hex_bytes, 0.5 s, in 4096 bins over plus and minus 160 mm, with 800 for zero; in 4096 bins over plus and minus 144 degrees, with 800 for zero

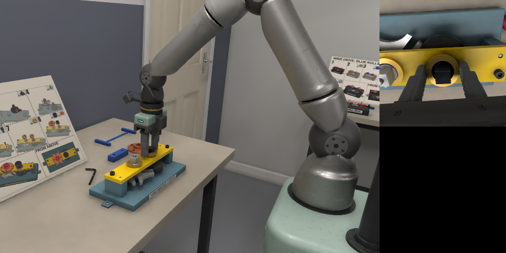R -90 409 931, 0 100 0, 42 0 91, 45. Camera 1360, 3 33 94, 100 -8 0

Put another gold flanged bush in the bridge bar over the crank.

7F78007EF801825800A49
